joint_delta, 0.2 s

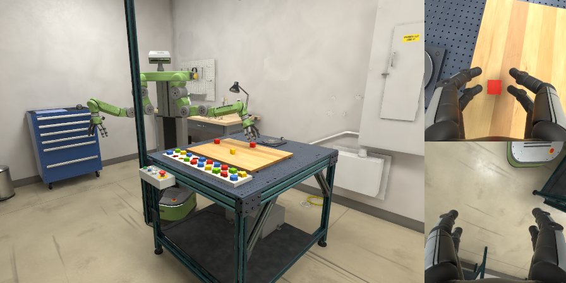R joints 24 -20 96 39 115 154 1, 451 -364 89, 0 0 -100, 0 100 0, 126, tips 18 -74 147, 18 74 147, -18 74 147, -18 -74 147. L joints 82 26 58 19 31 -88 106, 192 864 94, 15 48 -86, 95 -30 0, 47, tips 18 32 146, 18 -32 147, -18 -32 146, -18 31 146. Torso joints 643. Base. Camera 1911 1185 523, -90 -34 -25, -35 94 -1

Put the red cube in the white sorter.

L499500483500490520495500t500500500i500500500m500500500r500500500 B500500500
